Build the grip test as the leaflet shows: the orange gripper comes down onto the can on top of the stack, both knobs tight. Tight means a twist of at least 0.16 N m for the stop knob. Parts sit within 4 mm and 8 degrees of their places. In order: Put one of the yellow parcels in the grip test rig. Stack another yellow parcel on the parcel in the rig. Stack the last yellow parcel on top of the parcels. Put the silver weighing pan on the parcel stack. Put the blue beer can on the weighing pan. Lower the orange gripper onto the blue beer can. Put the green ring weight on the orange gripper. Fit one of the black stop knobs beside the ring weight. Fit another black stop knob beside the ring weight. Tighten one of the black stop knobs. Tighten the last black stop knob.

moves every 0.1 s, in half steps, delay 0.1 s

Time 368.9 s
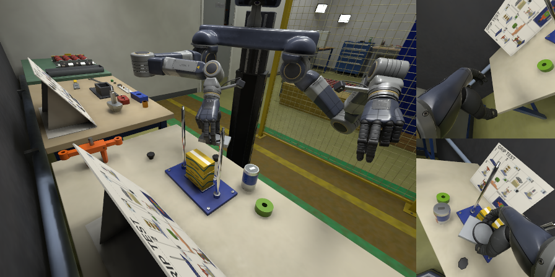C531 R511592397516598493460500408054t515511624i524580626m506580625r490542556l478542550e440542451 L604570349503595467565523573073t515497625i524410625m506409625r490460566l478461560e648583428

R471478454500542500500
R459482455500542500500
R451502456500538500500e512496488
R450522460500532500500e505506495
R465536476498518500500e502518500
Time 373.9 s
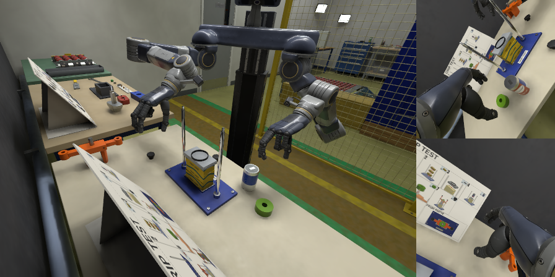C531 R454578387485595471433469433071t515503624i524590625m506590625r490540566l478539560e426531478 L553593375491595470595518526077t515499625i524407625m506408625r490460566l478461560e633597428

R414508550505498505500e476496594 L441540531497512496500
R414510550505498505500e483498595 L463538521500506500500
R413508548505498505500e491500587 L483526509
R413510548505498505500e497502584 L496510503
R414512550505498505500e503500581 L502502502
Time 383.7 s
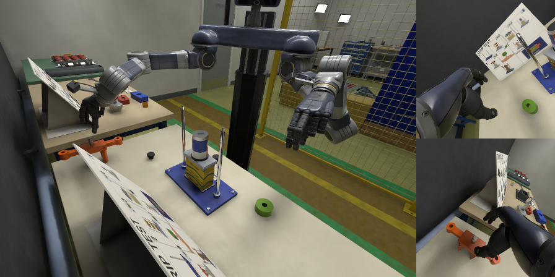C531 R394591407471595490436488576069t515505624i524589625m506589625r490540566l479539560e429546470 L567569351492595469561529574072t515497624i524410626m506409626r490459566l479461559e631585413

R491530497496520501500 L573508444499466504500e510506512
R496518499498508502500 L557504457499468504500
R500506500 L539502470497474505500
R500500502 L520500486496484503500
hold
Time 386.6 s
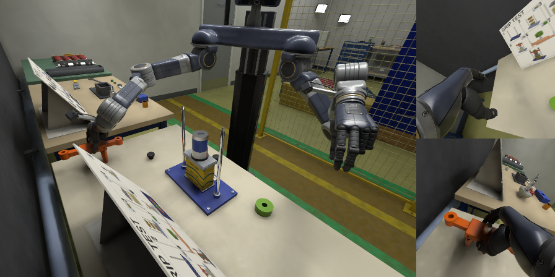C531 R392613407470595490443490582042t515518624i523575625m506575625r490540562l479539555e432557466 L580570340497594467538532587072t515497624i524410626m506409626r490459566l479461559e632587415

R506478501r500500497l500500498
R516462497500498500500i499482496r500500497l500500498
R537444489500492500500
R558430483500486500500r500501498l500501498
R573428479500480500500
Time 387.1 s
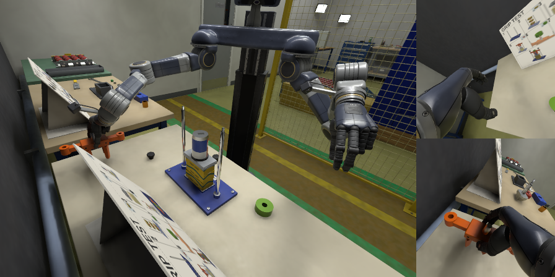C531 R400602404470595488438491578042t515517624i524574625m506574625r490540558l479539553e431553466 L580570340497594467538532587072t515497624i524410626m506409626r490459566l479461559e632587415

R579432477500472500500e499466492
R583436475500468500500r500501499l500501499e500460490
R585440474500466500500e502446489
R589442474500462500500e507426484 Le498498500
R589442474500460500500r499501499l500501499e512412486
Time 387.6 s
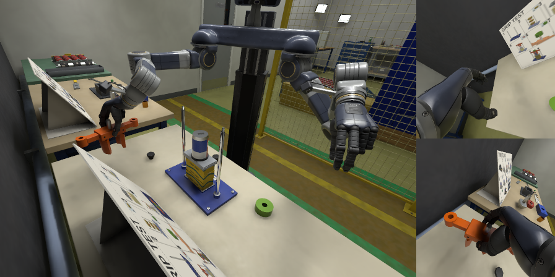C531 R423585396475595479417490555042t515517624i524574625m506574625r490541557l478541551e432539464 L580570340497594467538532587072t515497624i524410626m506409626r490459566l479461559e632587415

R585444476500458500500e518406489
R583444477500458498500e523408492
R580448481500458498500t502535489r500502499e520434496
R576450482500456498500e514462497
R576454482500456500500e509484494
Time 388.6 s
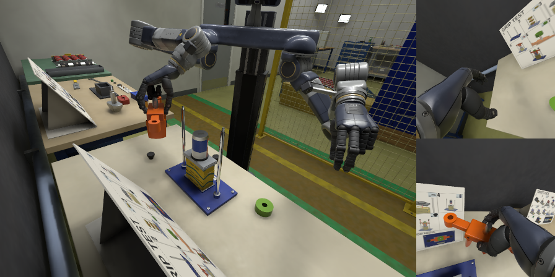C531 R468560384498595468403491477042t514517624i524574625m506574625r490543555l478542550e438518460 L580570340497594467538532587072t515497624i524410626m506409626r490459566l479461559e632587415

R584468493500456500500
R586470492500458500500
R588478494500458498500t505535489m500483494e517496481
R585486497498460498500e515498483
R561502501498474500500e513504483
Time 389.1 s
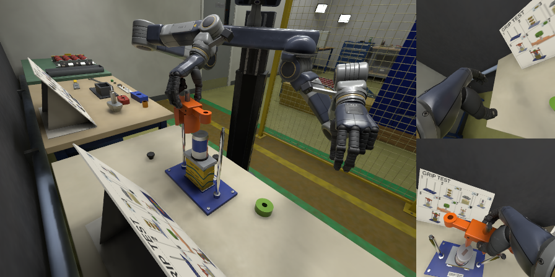C531 R492554381511595470420490440042t515517624i524574625m506574625r490543555l478542550e442517455 L581570340497594467538532587072t515497624i524410626m506409626r490459566l479461559e632587415

R537516503500488500500e511508484
R517514503
hold
hold
hold
R498496502
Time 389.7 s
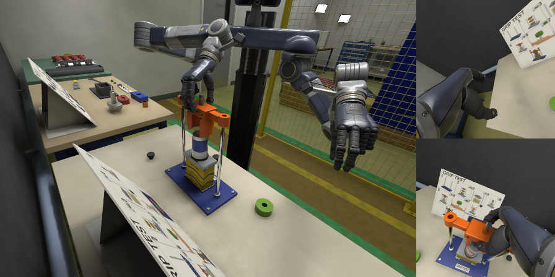C531 R498557381513595471424491436042t515517624i524574625m506574625r490543555l478542550e444518453 L581570340496594467538532587072t515497624i524410626m506409626r490459566l479461559e632587415

hold
R500502502500500498500
R500506502502500498500
R500508502
R500508502
R500508502
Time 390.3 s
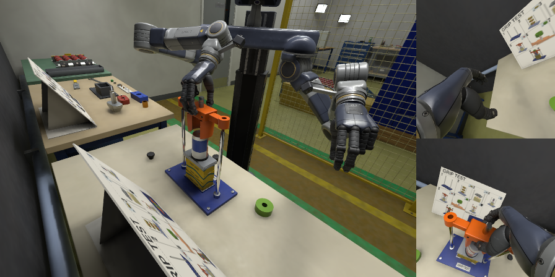C531 R498559381514595472424492436042t515517624i524574625m506574625r490543555l478542550e444520452 L581570340496594467538532587072t515497624i524410626m506409626r490459566l479461559e632587415

R499506504
R499506504500502500500
R498508502
R500508502
R501508504
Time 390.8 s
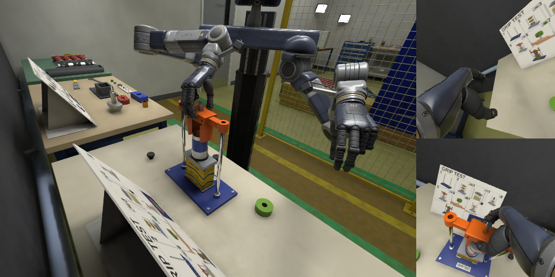C531 R498562381513595472423492437042t515517624i524574625m506574625r490543555l478542550e444521451 L581570340496594467538532587072t515497624i524410626m506409626r490459566l479461559e632587415

R499508504
R499508504
R498508502
R500508502
R501508504e500500500
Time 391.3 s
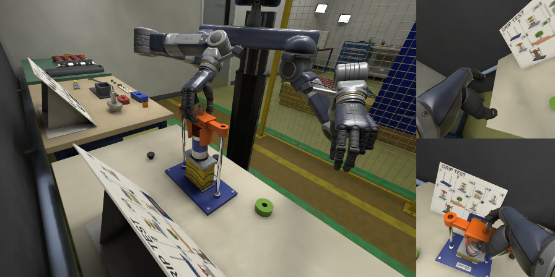C531 R498565381513595472423492437042t515517624i524574625m506574625r490543555l478542550e444523451 L581570340496594467538532587072t515497624i524410626m506409626r490459566l479461559e632587415

R499508504e496500503
R498506502e498502500
R498506502
R501508504
R501508504
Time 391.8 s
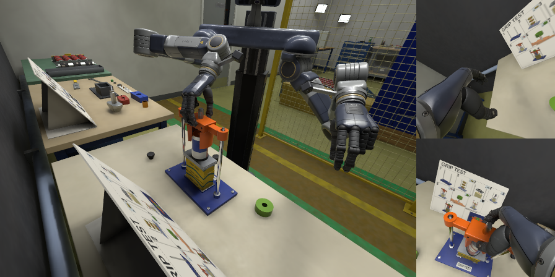C531 R498568381513595472423492437042t515517624i524574625m506574625r490543555l478542550e443524451 L581570340497594467538532587072t515497624i524410626m506409626r490459566l479461559e632587415

R498508502
R498508502
R499508504
R501508504
R500508502
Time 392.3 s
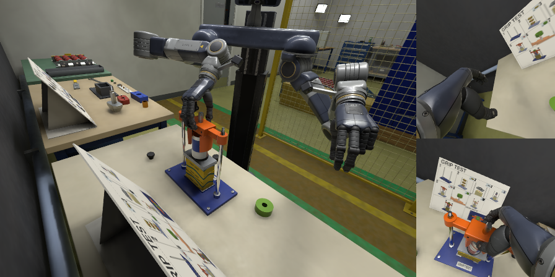C531 R498571381513595472423492437042t515517624i524574625m506574625r490543555l478542550e443525451 L581570340496594467538532587072t515497624i524410626m506409626r490459566l479461559e632587415

R498506502
R498506502
R499508504
R501508504
R500508502
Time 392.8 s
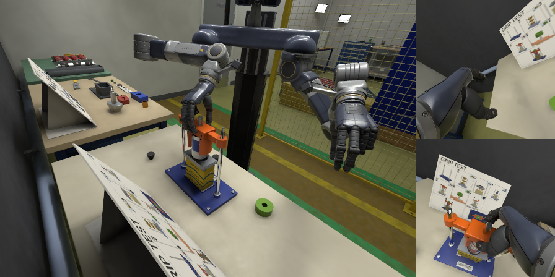C531 R498575381513595472423492437042t515517624i524574625m506574625r490543555l478542550e443527450 L581570340496594467538532587072t515497624i524410626m506409626r490459566l479461559e632587415

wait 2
R499500504t503527493i499487497m500487496
Rt501509499i500495499m500495499
Rt500499500i500501500m500501500
Rt500498500i500502500m500502500
Rt500498500i500503500m500503500
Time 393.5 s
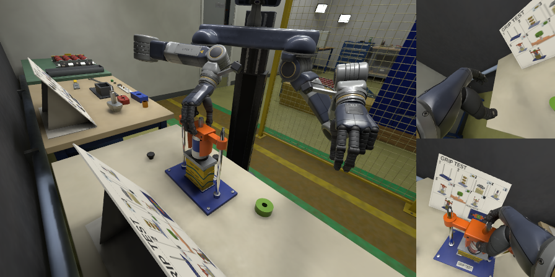C531 R498575381513595472423492437045t515515625i524576625m507576625r490543555l478542550e443528450 L581570340496594467538532587072t515497624i524410626m506409626r490459566l479461559e632587415

Rt500497500i500504500m500504500
Rt500496500i499505500m500505500r500498504l500498504
Rt500498500i499502500m500502500l500499503
R498496502t500497500i500503500m500504500r500498507l501498505 L499500504500502500500t500502500i500498500m500498500
R498482502t500491500i500509500m500509500r500499504l501499503e499486504 L489512508501516496500
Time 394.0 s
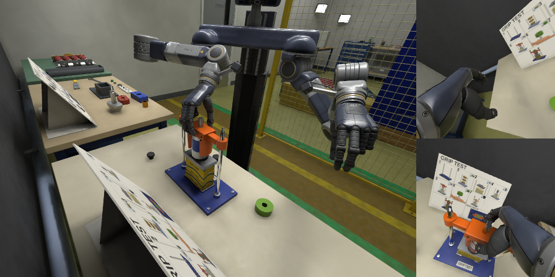C531 R498575381513595472423492437054t515511625i523581625m507581625r490541559l478540554e443528450 L581570340496594467539532587072t515497624i524410626m506409626r490459566l479461559e632587415

R492462503t500492500e497480509 L480526512503530491500
R479442508i500506500r500500502l500500502e488472523 L468542516502540487500
R461432511500498502500r500500502 L457556522500548488500
R438436517499498508500r500500502l500500502 L452562525498552488500
R421448523499498514500r500500502e465490553 L450564525496554487500
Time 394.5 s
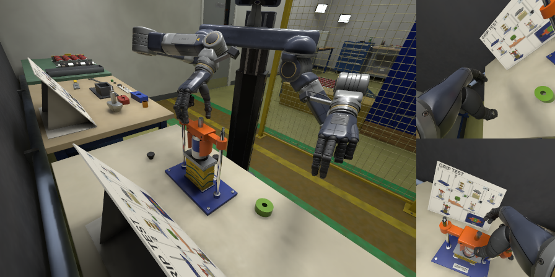C531 R492562383512595472424491436071t515503625i524590625m507590625r490541564l478539558e439520458 L572582344494595469569526568075t515498624i524408626m506408626r490459566l479461559e631592420

R411466526497498519500l501500502e459510556 L448566526497554484500
R408480529496498521500e460524558 L448568526499552482500
R408492531497498519500e459536562 L446572526497548482500
R406500531497498519500 L444578526497542482500
R406510531499496516500 L453580523497532486500
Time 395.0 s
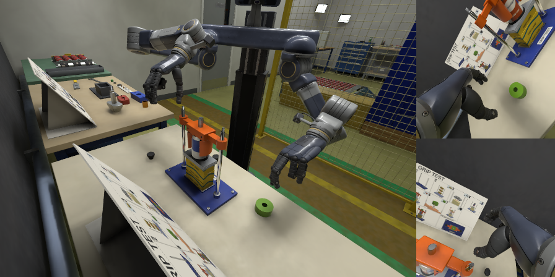C531 R466555390496595470428476435071t515503625i524590625m507590625r490541566l479539560e427526476 L558601351495595470595514526075t515498624i524408626m506408626r490459566l479461559e628595421

R408518533501496514500 L467576518496522491500
R411522535502496512500e479522587 L482562511e491518518
R413526536506496509500e485520586 L493544505
R413530538505496507500e491526585 L500522502500500500500
R415534538505496507500e496528580
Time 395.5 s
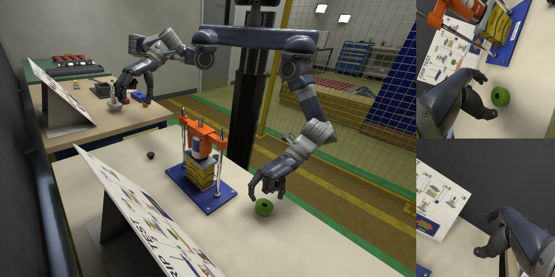C531 R440561399486595472434470431071t515503625i524590625m507590625r490541566l479539560e422533501 L551618354496595469599508513075t515498624i524408626m506408626r490459566l479461559e625600425

R421534535503496508500e501530571 L500498502
R429530533503498508500e503526562
R446524528502498510500e505520548
R465516519499498508500e505516528
R483508509e503508514
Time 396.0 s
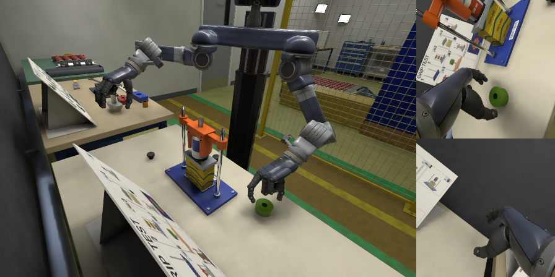C531 R421569408480595474439467428071t515503625i524590625m507590625r490541566l479539560e423539516 L551618354496595469599508513075t515498624i524408626m506408626r490459566l479461559e625599425

R495502505500500502500
R500498502
hold
hold
hold
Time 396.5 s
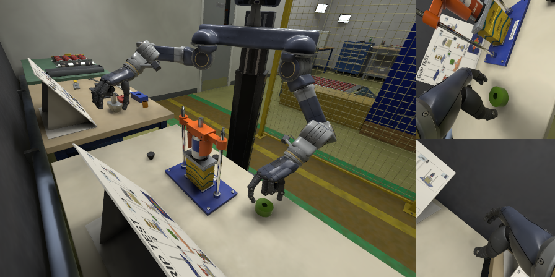C531 R420570408479594474439467428071t515503625i524590625m507590625r490541566l479539560e423539517 L551619354496595469599508513075t515498624i524408626m506408626r490459566l479461559e625599425

L502498502
L504498499
hold
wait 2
L500520502
L500540502498500502500t500497500i500502500m500503500
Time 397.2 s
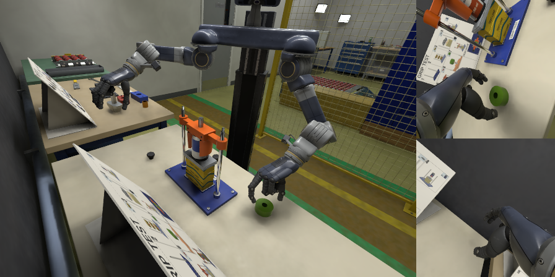C531 R420570408479594474439467428071t515503625i524590625m507590625r490541566l479539560e423539516 L551620354496595469599508513075t515498624i524408626m506408626r490459566l479461559e625600426

L500544502t500493500
L502538502t500498500
L502522502t500492500i500504500m500504499r500500499
Lt500502500i500501500m500501500r500501500
Lm500499500
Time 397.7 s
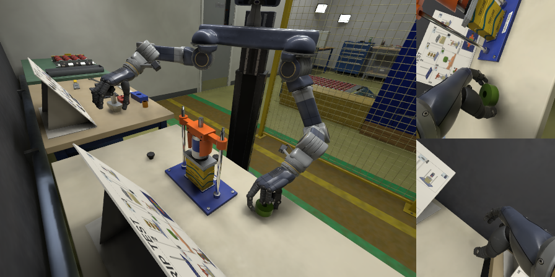C531 R420570408479594474439467428071t515503625i524590625m507590625r490541566l479539560e423539516 L551628354496595468599509513064t515491625i524412626m506412625r490460565l479461559e623603430

Lt500497500i500503500m500504500r500500501
Lt500489500i500511500m500512500
Li500511500m500512500
Lt500490500i500511500m500511500
Lt500495499i500500499m500501499r500500499
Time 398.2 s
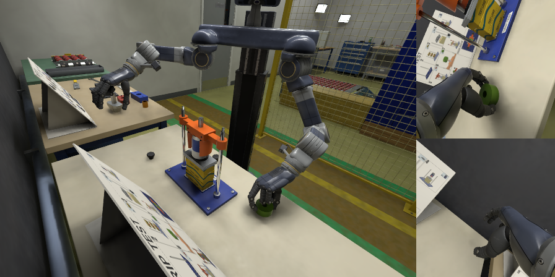C531 R420570408479594474439467428071t515503625i524590625m507590625r490541566l479539560e423539516 L551628354495595468599509513050t515487625i524422626m506421626r490460566l479461559e623603430

Lt501482497i499505499m500507498r500500497l500500498
Lt502469493i499512498m500513496
Lt503468492i499514498m499515496r500500497l501500497
Lt503465491i498518497m499519495r500500497
Li498519497m499520495r500500497l501499498
L500492502r500500497l500500498
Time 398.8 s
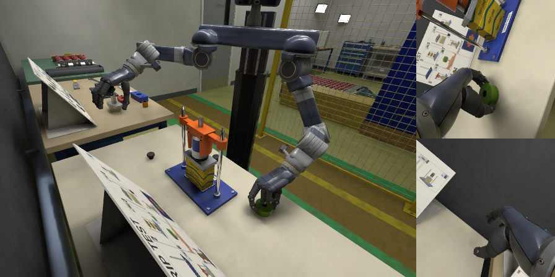C531 R420570408479594474439467428071t515503625i524590625m507590625r490541566l479539560e423539516 L551628354496595468599509513048t515484624i524422625m506422625r490460561l479460556e623603430

L500478502t503465490m500518495r500500497l500500498
L500460502
L499436506i498517497r500499497l500499498
L494416511
L489404516e514464455
